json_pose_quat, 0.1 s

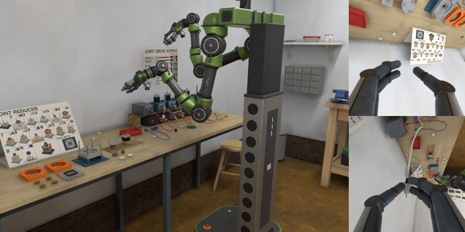R 593 58 1437, 33 58 -75, -94 21 -25, 6, tips 0 -12 145, 12 12 146, -12 11 146. L 495 493 1171, 69 41 -60, -34 91 24, 25, tips 0 21 145, 12 -21 146, -12 -20 146. Base. Camera -906 1613 1443, 66 -72 -24, -74 -67 0
{"right": {"position": [0.593, 0.058, 1.437], "rotation": [0.337, -0.616, 0.702, 0.116], "gripper": 0.006, "thumb": [0.000, -0.012, 0.145], "index": [0.012, 0.012, 0.146], "middle": [-0.012, 0.011, 0.146]}, "left": {"position": [0.495, 0.493, 1.171], "rotation": [0.409, -0.106, 0.888, 0.184], "gripper": 0.025, "thumb": [0.000, 0.021, 0.145], "index": [0.012, -0.021, 0.146], "middle": [-0.012, -0.020, 0.146]}, "base": [0.000, 0.000, 0.000]}

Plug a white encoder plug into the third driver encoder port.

{"right": {"position": [0.591, 0.061, 1.438], "rotation": [0.336, -0.617, 0.703, 0.114], "gripper": 0.000, "thumb": [0.000, 0.002, 0.139], "index": [0.012, 0.002, 0.142], "middle": [-0.012, -0.001, 0.142]}, "left": {"position": [0.494, 0.496, 1.170], "rotation": [0.409, -0.107, 0.888, 0.182], "thumb": [0.000, 0.022, 0.145]}, "base": [0.001, -0.002, 0.000]}
